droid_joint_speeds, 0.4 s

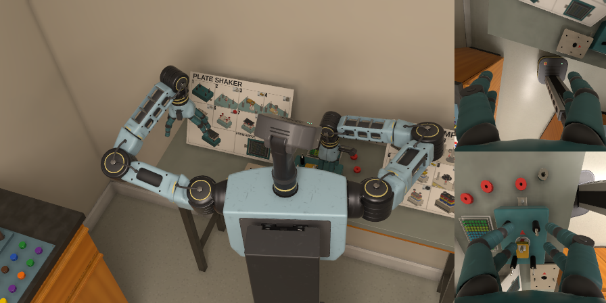R joints 88 42 -99 114 -96 81 89, 412 -117 115, 1 0 -100, -96 27 -1, 45, tips 19 -31 131, 19 30 131, -19 30 131, -19 -30 131. L joints 110 78 -80 113 -73 115 -51, 379 347 345, 0 0 -100, 0 -100 0, 112, tips 19 66 131, 19 -66 131, -19 -66 131, -19 66 131. Torso joints 784. Base. Camera -830 -96 1638, 64 17 -75, 12 -99 -12

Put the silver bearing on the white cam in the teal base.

[-0.11, 0.51, -0.26, 0.33, -0.30, -0.22, -0.18, 0.59, 0.000, 0.000, 0.000, 0.000, 0.000, 0.000, 0.000, 0.000, 0.000, 0.000, 0.000, 0.000, 0.01, -0.01, 0.00, -0.02, 0.00, 0.01, 0.00, 0.00, 0.000, 0.000, 0.000, 0.000, 0.000, 0.000, 0.000, 0.000, 0.000, 0.000, 0.000, 0.000, -0.006, 0.000, 0.000, 0.000]
